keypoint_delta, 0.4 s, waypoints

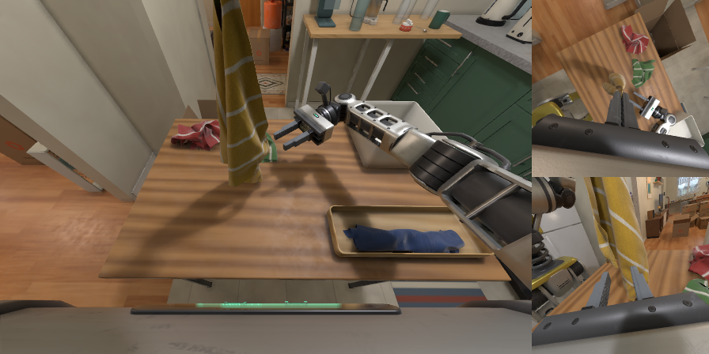R 45 324 353, -85 14 -50, -51 0 86, 36. L -44 12 296, -26 94 22, 64 0 77, 2. Base. Head 0 54. Camera 1339, 0 81 58, 100 0 0

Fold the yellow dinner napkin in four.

R476500480501501499500501499 L500500500503500503498500496
